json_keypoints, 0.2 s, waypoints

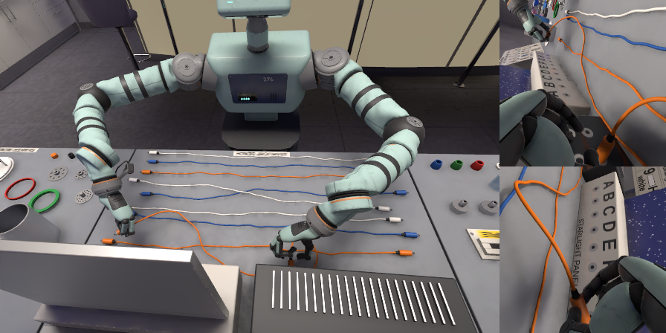R 603 -323 64, 36 -26 -90, 61 79 1, 3, tips 18 27 90, 15 48 91, 6 38 52. L 646 102 69, 43 -1 -90, 0 100 -1, 14, tips 14 -21 90, 14 -58 92, 5 -37 62. Base. Camera 857 60 634, -65 -10 -75, -8 99 -6
{"right": {"points": [559.9, -291.3, 171.2, 595.6, -332.1, 63.5, 609.7, -313.9, 63.8], "thumb": [17.9, 27.3, 90.4], "index": [15.4, 47.8, 91.3], "middle": [5.5, 38.0, 52.3]}, "left": {"points": [594.9, 103.3, 177.1, 646.4, 118.9, 68.5, 646.2, 84.9, 68.8], "thumb": [14.1, -20.6, 90.5], "index": [14.1, -57.9, 91.6], "middle": [4.8, -36.6, 62.4]}, "base": [0.0, 0.0, 0.000]}

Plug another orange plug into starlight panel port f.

{"right": {"points": [562.3, -279.1, 169.8, 604.3, -314.7, 62.8, 614.5, -297.6, 62.9], "thumb": [18.0, 38.0, 85.8], "index": [17.3, 38.6, 86.0], "middle": [5.5, 37.0, 53.1]}, "left": {"points": [595.8, 102.7, 176.2, 646.9, 119.4, 67.5, 646.8, 85.2, 67.6], "thumb": [14.3, -19.7, 90.6], "index": [14.2, -58.0, 92.1], "middle": [4.7, -36.7, 62.6]}, "base": [0.9, 0.1, 0.000]}
